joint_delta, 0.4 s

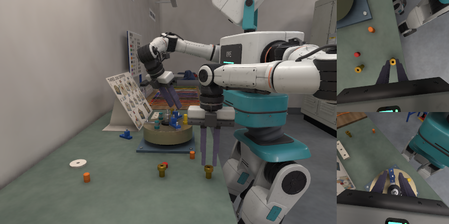R joints 105 12 -106 86 -54 105 -141, 349 -90 977, -46 -28 -84, -53 85 0, 42. L joints 79 72 -87 138 -98 87 -42, 303 264 876, 0 -1 -100, -95 31 0, 21. Torso joints 349. Base. Camera 509 881 1192, -13 -96 -24, -99 14 -1

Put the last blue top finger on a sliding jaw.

R520572499474489431604500 L499500500500499499500500 B500500500
